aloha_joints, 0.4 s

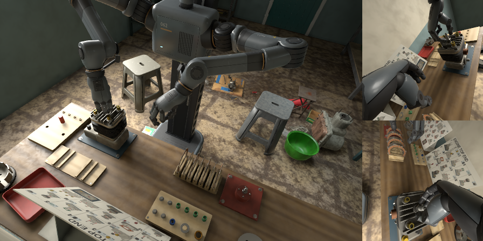R joints 112 66 -111 117 100 -45 21, 534 -104 214, -19 -21 -96, 67 69 -29, 21, tips 17 28 123, 25 65 124, 6 66 124, -13 40 66. L joints 75 90 -76 138 72 -47 40, 505 144 243, 0 0 -100, -83 56 0, 47, tips 17 -15 124, 26 -78 125, 6 -78 125, -13 -40 66. Torso joints 686. Base. Camera 1014 400 832, -65 -24 -72, -43 90 9
[1.312, 1.576, -1.320, 2.403, 1.248, -0.819, 0.704, 0.49, 0.017, -0.015, 0.124, 0.026, -0.078, 0.125, 0.006, -0.078, 0.125, -0.013, -0.040, 0.066, 1.948, 1.154, -1.937, 2.049, 1.743, -0.789, 0.374, 0.22, 0.017, 0.028, 0.123, 0.025, 0.065, 0.124, 0.006, 0.066, 0.124, -0.013, 0.040, 0.066, 0.686, 0.000, 0.000, 0.000]

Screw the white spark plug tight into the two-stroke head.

[1.311, 1.578, -1.320, 2.403, 1.249, -0.817, 0.702, 0.49, 0.016, -0.015, 0.124, 0.026, -0.079, 0.125, 0.006, -0.079, 0.125, -0.013, -0.040, 0.066, 1.637, 1.109, -1.527, 1.855, 2.034, -1.113, -0.755, 0.22, 0.016, 0.027, 0.123, 0.025, 0.065, 0.124, 0.006, 0.066, 0.124, -0.013, 0.040, 0.066, 0.687, 0.000, 0.000, 0.000]
